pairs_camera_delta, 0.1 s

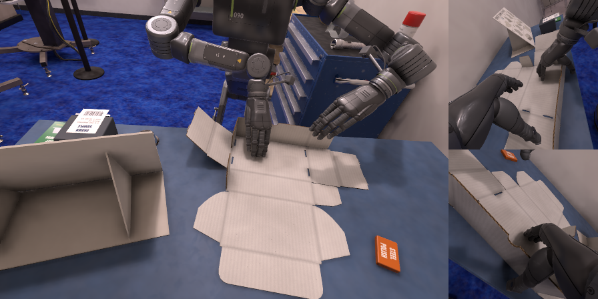R 109 -29 746, -8 70 71, 11 71 -69, 96, tips 16 -8 123, 21 106 124, 3 103 125, -13 107 122, -28 104 102. L 289 -66 641, -27 62 74, 85 -21 48, 96, tips 15 12 123, 21 -106 124, 4 -106 125, -13 -107 122, -28 -104 102. Base. Camera 503, 8 -72 -69

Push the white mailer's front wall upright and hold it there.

R: position x=-3 y=+9 z=+14 rotation rx=+3.4 ry=-0.1 rz=+0.2 thumb thumb_x=+0 thumb_y=+0 thumb_z=+0 index index_x=+0 index_y=+0 index_z=+0 middle middle_x=+2 middle_y=+9 middle_z=+1 ring ring_x=+0 ring_y=+0 ring_z=+0 little little_x=+1 little_y=-1 little_z=+0 | L: position x=+19 y=-9 z=+1 rotation rx=+2.9 ry=-5.9 rz=-1.5 thumb thumb_x=+0 thumb_y=+0 thumb_z=+0 middle middle_x=+0 middle_y=+0 middle_z=+0 | base forward=+0 left=+0 turn_left=+0.0
